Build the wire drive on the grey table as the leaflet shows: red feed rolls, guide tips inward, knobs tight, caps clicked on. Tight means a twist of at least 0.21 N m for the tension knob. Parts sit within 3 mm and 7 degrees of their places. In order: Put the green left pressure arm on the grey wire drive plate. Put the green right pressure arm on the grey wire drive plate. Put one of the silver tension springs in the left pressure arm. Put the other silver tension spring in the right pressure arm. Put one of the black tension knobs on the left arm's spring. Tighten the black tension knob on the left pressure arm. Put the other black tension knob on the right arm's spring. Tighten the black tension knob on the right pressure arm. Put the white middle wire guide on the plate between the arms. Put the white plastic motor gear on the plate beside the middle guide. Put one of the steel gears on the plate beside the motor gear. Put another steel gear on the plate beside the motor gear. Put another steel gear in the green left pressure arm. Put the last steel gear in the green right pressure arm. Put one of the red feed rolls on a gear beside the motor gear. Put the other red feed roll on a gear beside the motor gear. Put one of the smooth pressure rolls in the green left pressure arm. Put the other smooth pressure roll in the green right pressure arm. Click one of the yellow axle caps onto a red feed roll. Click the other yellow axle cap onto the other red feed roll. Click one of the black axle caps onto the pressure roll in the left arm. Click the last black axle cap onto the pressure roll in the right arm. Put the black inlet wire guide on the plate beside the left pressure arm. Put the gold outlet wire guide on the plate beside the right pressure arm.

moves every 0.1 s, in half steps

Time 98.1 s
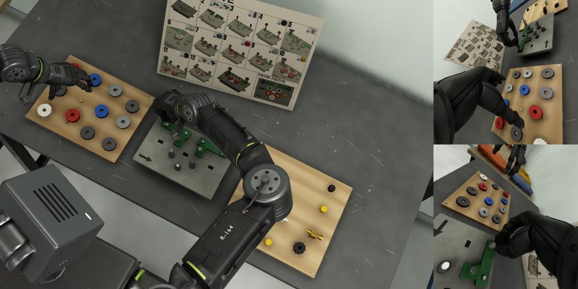C568 R492823395498600500430498571023t513522604i520557605m506558605r492536547l482535543e546751321 L430812404500600500405500470081t513510603i518411604m503410605r489410602l476412586e344752362

R503500495499570503500e465396523
R502500493499568503500e476444516
R500500494497568503500
R501500496499572503500
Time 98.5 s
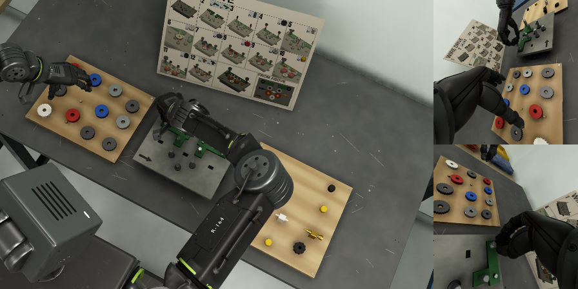C568 R491823394498600500462499592023t511522604i520557605m506559605r492536547l482535543e542739324 L429812404500600500405500469081t513510603i518411604m503410605r489410602l476412586e344752362

R503498495500584500500
R503498497500602500500e489548512
R501498497498618501500
R499498498498628501500t502511497m499492498e445532538
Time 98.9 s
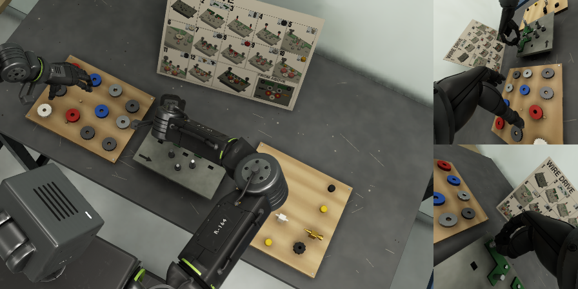C568 R492823394497600500518500598023t513522604i520558605m506559605r492536547l482535543e542746325 L429812404500600500405500470081t513510603i518411604m503410605r489410602l476412586e344752362

R501498496498606501500t501505499i500497499m500497499
R501498496499566498500t500501500i500501500m500501500
Rt499500500i500502500m501502500
Rt500499500i500502500m500502500
